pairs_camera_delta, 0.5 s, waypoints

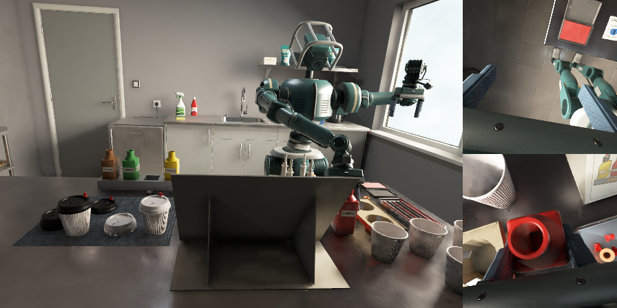R 362 167 850, -5 94 -33, -100 -5 1, 56. L 793 -181 1234, -5 96 27, -100 -3 -8, 110. Base. Camera 467, 5 -96 -27

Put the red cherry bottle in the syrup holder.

R: position x=+2 y=-41 z=-12 rotation rx=+0.0 ry=+0.1 rz=+0.0 grip=-10 | L: position x=+0 y=+0 z=+0 | base forward=+0 left=+0 turn_left=+0.0
